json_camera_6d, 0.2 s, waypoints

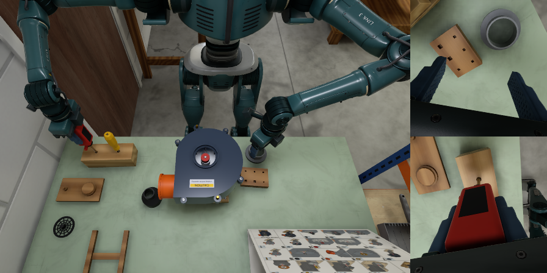R -418 -6 780, 0 50 87, -2 -87 50, 42. L 197 35 799, 1 50 87, 77 -56 31, 79. Base. Camera 1635, -1 -50 -87
{"right": {"position": [-0.418, -0.006, 0.780], "rotation": [-1.000, 0.017, -0.009, -0.019, -0.867, 0.498], "gripper": 0.042}, "left": {"position": [0.197, 0.035, 0.799], "rotation": [-0.639, -0.665, 0.386, 0.769, -0.557, 0.313], "gripper": 0.079}, "base": [0.000, 0.000, 0.000]}

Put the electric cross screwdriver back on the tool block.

{"right": {"position": [-0.417, -0.005, 0.784], "rotation": [-1.000, 0.018, -0.005, -0.019, -0.867, 0.499], "gripper": 0.029}, "left": {"position": [0.197, 0.035, 0.798], "rotation": [-0.639, -0.665, 0.386, 0.769, -0.558, 0.312], "gripper": 0.079}, "base": [0.000, 0.000, 0.000]}
